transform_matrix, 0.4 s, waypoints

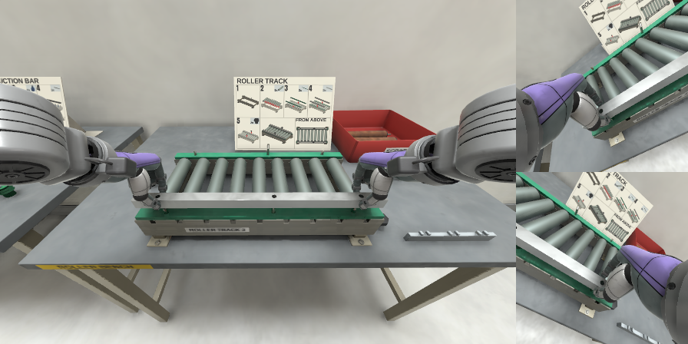R 447 -214 939, 0 0 -100, 100 0 0, 7, tips 16 32 124, 16 62 125, 7 45 63, -10 43 56. L 446 206 939, 0 -1 -100, -100 -1 0, 7, tips 16 -32 124, 15 -62 125, 7 -45 63, -10 -44 55. Base. Head 0 39. Camera 202 0 1206, 78 0 -63, 0 -100 0
right matrix: -0.005 1.000 -0.001 0.447 1.000 0.005 0.001 -0.214 0.001 -0.001 -1.000 0.939; gripper: 0.007; thumb: 0.016 0.032 0.124; index: 0.016 0.062 0.125; middle: 0.007 0.045 0.063; ring: -0.010 0.043 0.056
left matrix: 0.007 -1.000 0.001 0.446 -1.000 -0.007 -0.006 0.206 0.006 -0.001 -1.000 0.939; gripper: 0.007; thumb: 0.016 -0.032 0.124; index: 0.015 -0.062 0.125; middle: 0.007 -0.045 0.063; ring: -0.010 -0.044 0.055
base: 0.000 0.000 0.000
head: 0.001 0.678

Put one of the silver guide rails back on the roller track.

right matrix: -0.005 1.000 -0.002 0.447 1.000 0.005 0.001 -0.214 0.001 -0.002 -1.000 0.932; gripper: 0.000; thumb: 0.019 0.061 0.112; index: 0.021 0.034 0.112
left matrix: 0.008 -1.000 0.001 0.446 -1.000 -0.008 -0.006 0.206 0.006 -0.001 -1.000 0.932; gripper: 0.000; thumb: 0.020 -0.060 0.112; index: 0.020 -0.034 0.113; middle: 0.007 -0.045 0.062
